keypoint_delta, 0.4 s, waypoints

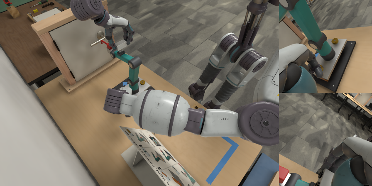R -121 486 672, 1 100 -1, 77 0 63, 50, tips 22 22 153, 34 93 154, 9 93 154. L -99 714 455, 0 100 0, 5 0 -100, 29, tips 25 -24 133, 25 -92 135, 9 -55 93. Base. Camera 1577, -5 80 60, 100 6 0

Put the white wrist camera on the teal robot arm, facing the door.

R496506500511500510484500496t502524495i499487498m499488497 L501501501499500504500500495t500500500i500499500m500501500 B500500500
